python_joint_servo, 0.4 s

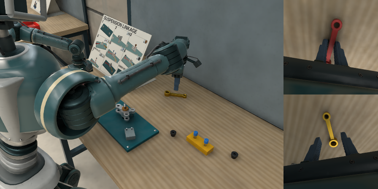R joints 99 18 -123 47 -62 74 90, 624 -212 69, 0 0 -100, -92 -38 0, 48. L joints 86 53 -103 113 82 -76 130, 410 218 14, 0 0 -100, -93 36 0, 17. Torso joints 389. Base. Camera -222 -638 687, 65 49 -59, 60 -80 -1
right.servo_j([1.725, 0.312, -2.154, 0.824, -1.088, 1.297, 1.577])
right.gripper.move(0.048)
left.servo_j([1.508, 0.919, -1.799, 1.965, 1.428, -1.329, 2.270])
left.gripper.move(0.017)
torso.move(0.389)
base.move(0.000, 0.000, 0.000)

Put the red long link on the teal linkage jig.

left.servo_j([1.516, 0.922, -1.794, 1.972, 1.436, -1.338, 2.272])
left.gripper.move(0.000)
